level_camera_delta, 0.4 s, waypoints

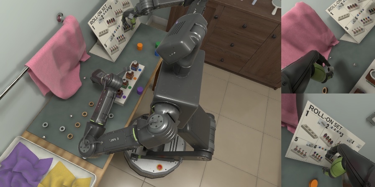R -19 854 953, 0 100 -1, -77 1 64, 33, tips 15 23 124, 23 71 125, 6 71 125, -10 41 66, -21 39 60. L -157 927 593, -10 98 15, 71 18 -68, 8, tips 15 -30 124, 16 -60 126, 7 -45 63, -10 -42 56, -22 -42 51. Base. Camera 1836, 5 87 49, 100 -6 0

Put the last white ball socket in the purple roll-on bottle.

R500500500500500500501t500500500i500500500m500500501r500500500l500499500 L555494481467528534492t501490498i501510497m500501501r500500500l500500500 B500500500
